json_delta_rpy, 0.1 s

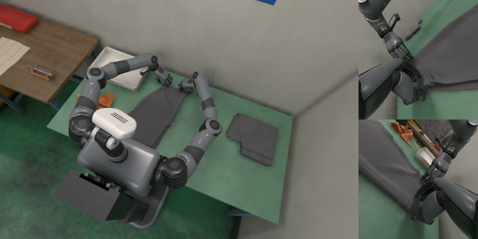R 684 -47 46, 9 6 -99, -3 100 6, 38, tips 17 20 124, 26 74 124, 6 74 125, -15 74 121. L 677 117 43, 9 -5 -99, -4 100 -5, 38, tips 17 -20 124, 26 -74 125, 6 -74 124, -15 -74 121. Base. Camera -66 -240 1162, 43 12 -90, 40 -91 8

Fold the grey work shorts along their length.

{"right": {"position": {"x": 0.0, "y": 0.0, "z": -1.1}}, "left": {"position": {"x": 0.0, "y": 0.0, "z": -1.2}}}
